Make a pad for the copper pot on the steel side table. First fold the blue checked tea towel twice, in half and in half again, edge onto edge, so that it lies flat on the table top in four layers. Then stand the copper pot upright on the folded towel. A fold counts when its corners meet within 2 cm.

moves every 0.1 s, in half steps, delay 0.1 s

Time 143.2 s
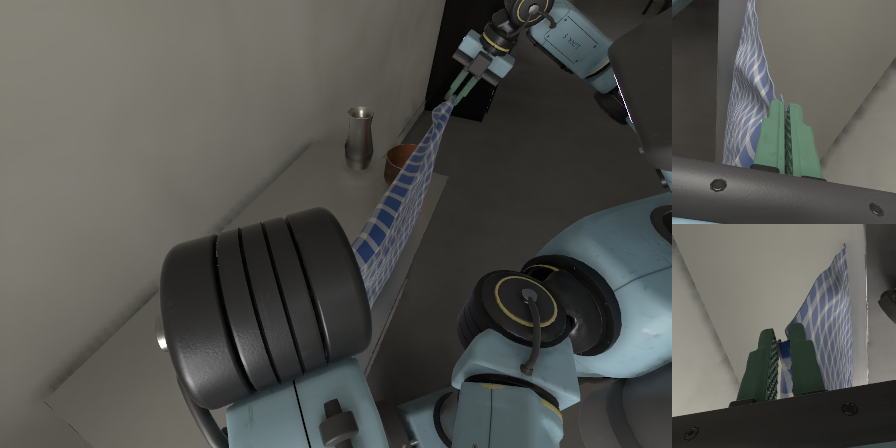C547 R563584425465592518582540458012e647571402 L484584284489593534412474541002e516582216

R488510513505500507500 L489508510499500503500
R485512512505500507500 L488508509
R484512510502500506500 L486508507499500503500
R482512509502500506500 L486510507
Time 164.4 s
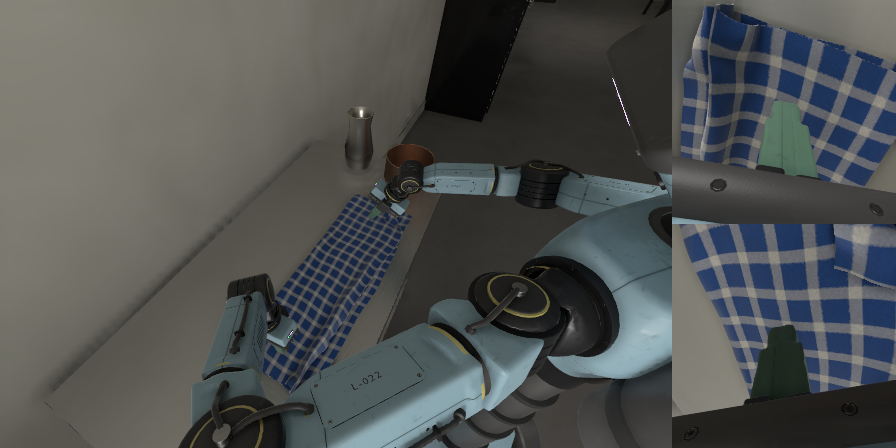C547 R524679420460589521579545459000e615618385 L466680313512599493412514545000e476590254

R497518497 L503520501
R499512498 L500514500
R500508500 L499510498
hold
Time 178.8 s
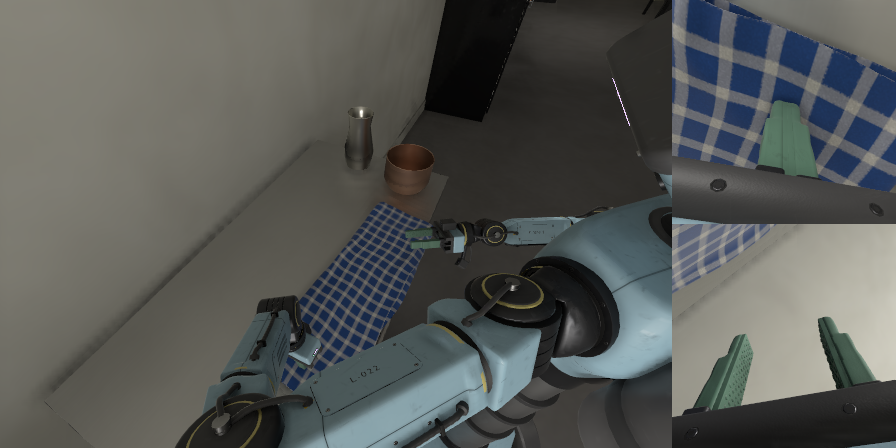C547 R548661385400501504496446416055e677651378 L478688308513599493412514546000e477588253

R570504562420552536500e546530447
R579520563427552533500e545524447
R583532559434550529500e539520449
R583538551443548525500e535514455
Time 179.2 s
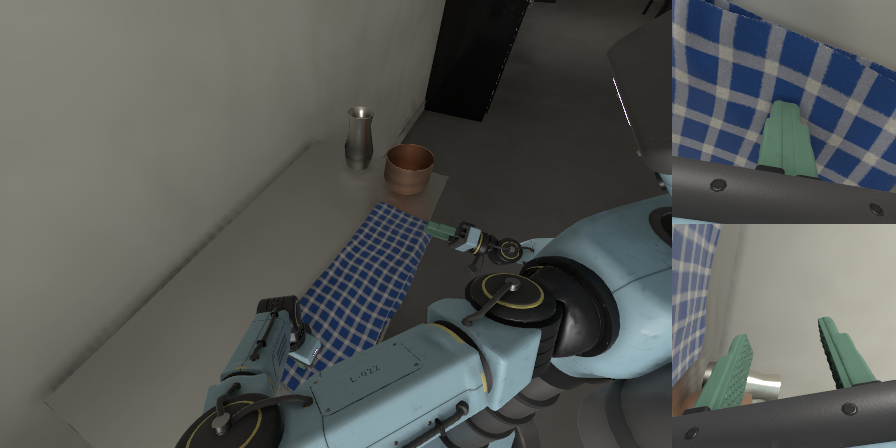C547 R565664398411491544491408462055e687656367 L478688308513599493412514546000e477588253

R579542541453542522500
R573540531461536516500e526508467
R561536520469530514500
R543526514478522510500
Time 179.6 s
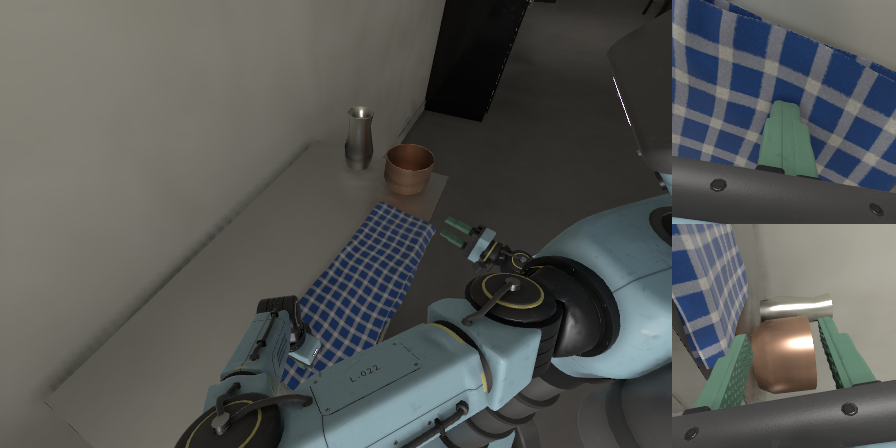C547 R581673405427498569498400494055e693658359 L478688308513599493412514546000e477588253

R527516509487514505500e507500491
R512508504
R503502501500502500500
hold
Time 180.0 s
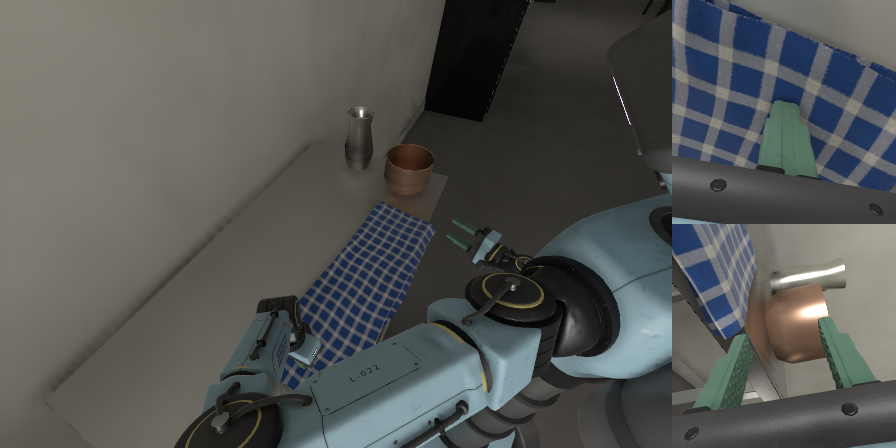C547 R585675406432500573500400500055e694658358 L478688308513599493412514546000e477588253

hold
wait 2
R498500501500500500507 L500498500
R498502501 L500494500
R498504501 L501484502
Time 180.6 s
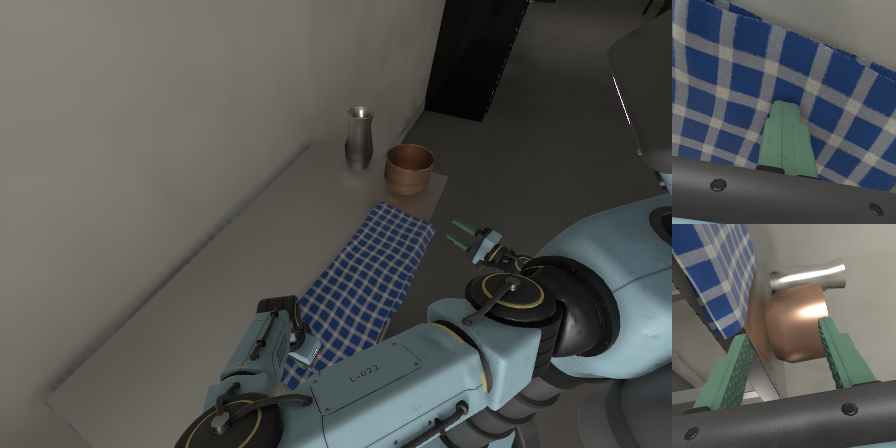C547 R584675406432500573500400500062e694658358 L478688308513599493412514546000e477587253

R500506500 L501474504503502501500
R500508500 L505468507503506501500
R500510500 L506464511503508501500
R500512500 L506466517503510501500
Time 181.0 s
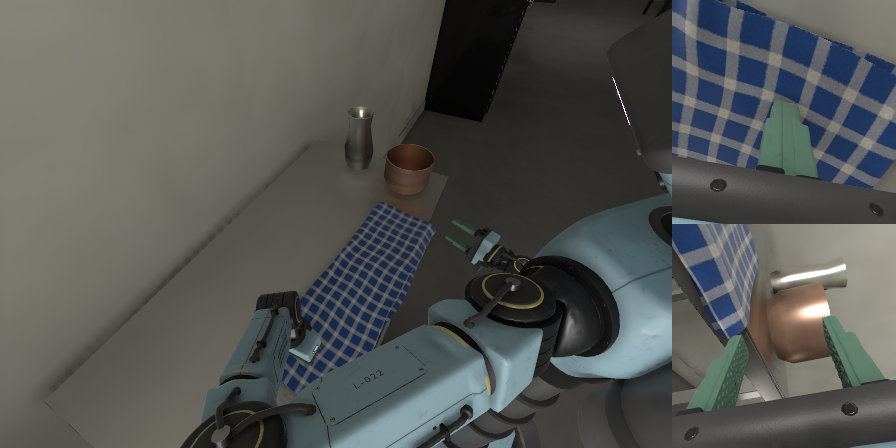C547 R584677406432500573500400500062e694658358 L478682309512599494413513548000e479586250

R500514500 L508470523503510501500
R500512500 L514474531503514503500
R499510503 L520478542504518505500
R499510503 L524480555504524505500
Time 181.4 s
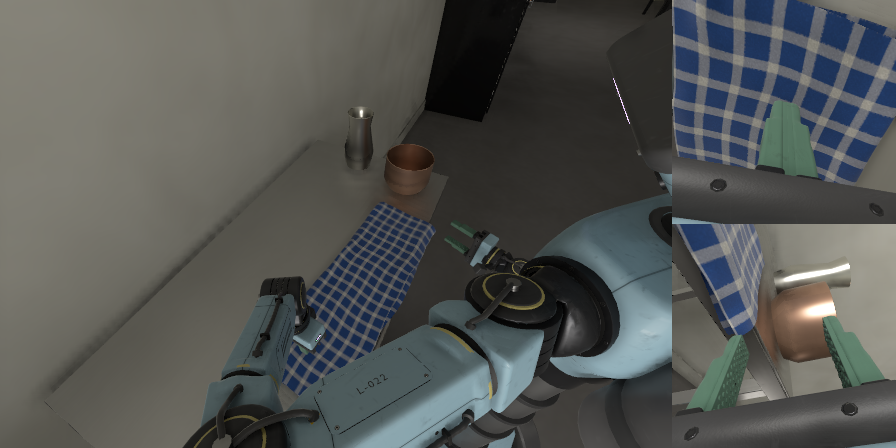C547 R584679406432500573500400500062e693659357 L481675315509599496418510556000e478586252

R497510503 L526478565505526507514
R497512503 L529482572507528508508
R499510503 L530488576507530508511
R498510501 L532490582505534509500
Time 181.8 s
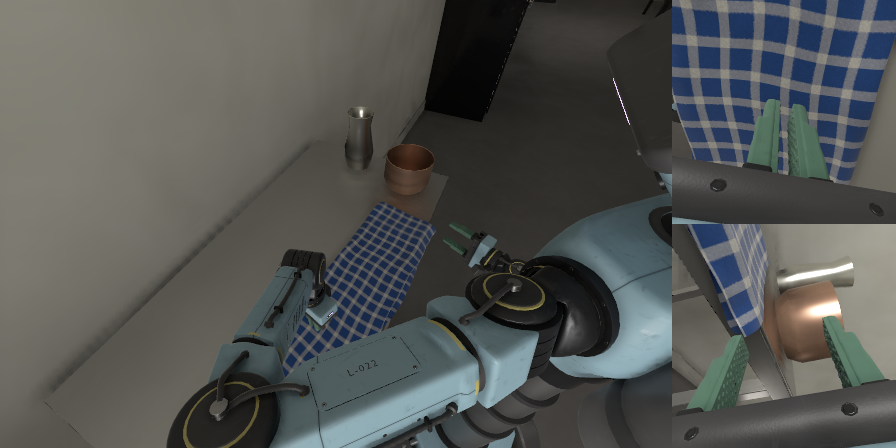C547 R584682407432500573500400500062e692659357 L487671329503600499431503572006e473590263

R496510501 L536490585506534511510
R497510503 L536494587506534511500
R498510505 L537496589504534511507
R497508503 L536496587505534513500e494520598
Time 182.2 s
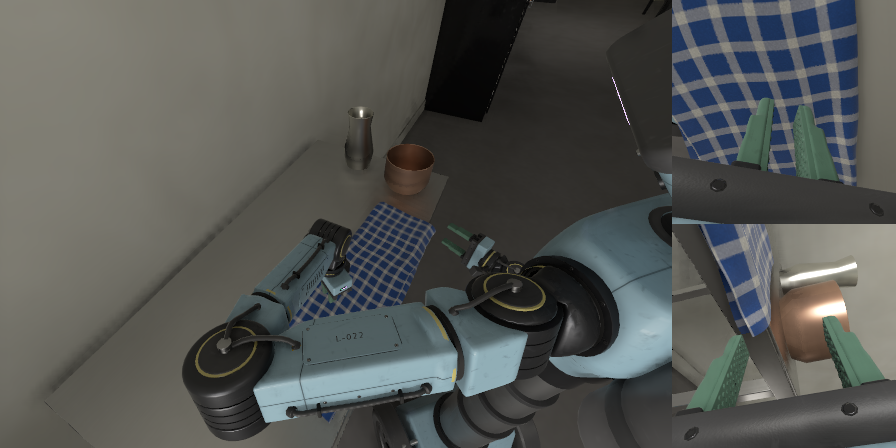C547 R583684407432500573500400500062e691660357 L494670348496600503452496587024e469597282

R497508503 L536494585505532513506
R497506503 L536494580504530511500
R497506503 L539496577504530511506
R495508504 L541498581502530512500
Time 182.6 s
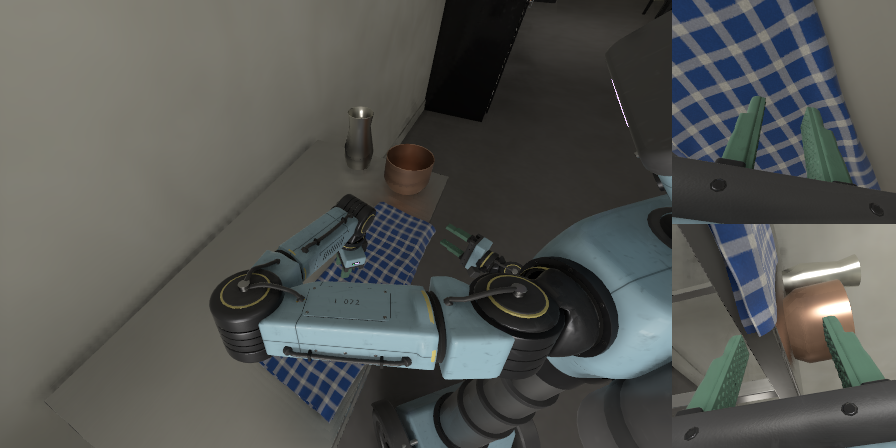C547 R583685408432500573500400500062e690661357 L502669366488599507474490596037e470600302

R496508506 L544500586503532514506
R496508508 L544504586503532514500
R496506506 L544504584501532515506
R495506504 L542502585502532516500
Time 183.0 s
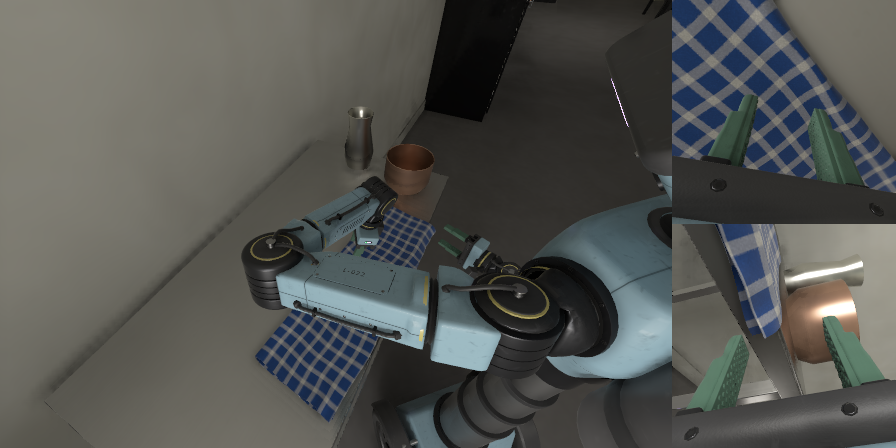C547 R582687409432500573500400500062e688661358 L512669384480597512499487599049e477603323

R496506506 L543500588502532516506
R496504506 L540500590500530517500
R496504506 L535502589499528515507
R494502507 L534502586501526515500
